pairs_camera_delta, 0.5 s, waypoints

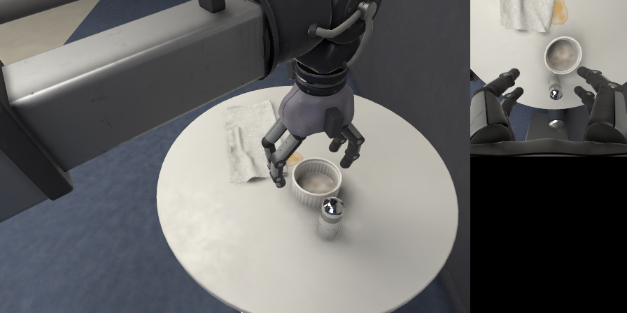R 116 9 473, 9 66 74, 96 -26 11, 91, tips 18 -54 147, 18 54 147, -18 53 147, -18 -54 147. Camera 492, -10 -67 -74

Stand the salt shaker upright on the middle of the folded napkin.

position x=+31 y=+38 z=-39 rotation rx=+0.5 ry=+8.3 rz=+8.9 grip=+1 thumb thumb_x=+0 thumb_y=+1 thumb_z=+0 index index_x=+0 index_y=+0 index_z=+0 middle middle_x=+0 middle_y=+0 middle_z=+0 ring ring_x=+0 ring_y=+0 ring_z=+0
